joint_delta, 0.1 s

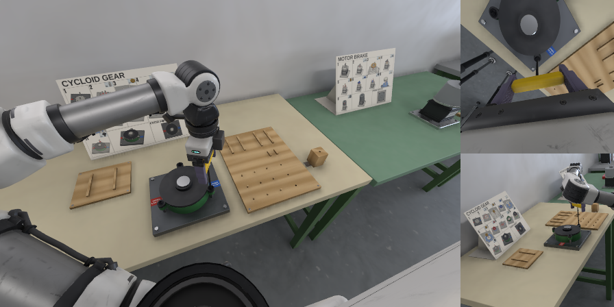R joints -57 111 71 129 62 91 -136, 568 -80 161, 0 0 -100, 87 -50 0, 84. Torso joints 604. Base. Camera 246 -27 535, 66 -24 -72, -34 -94 0

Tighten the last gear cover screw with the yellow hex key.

R502493506505509498517490 B500500500
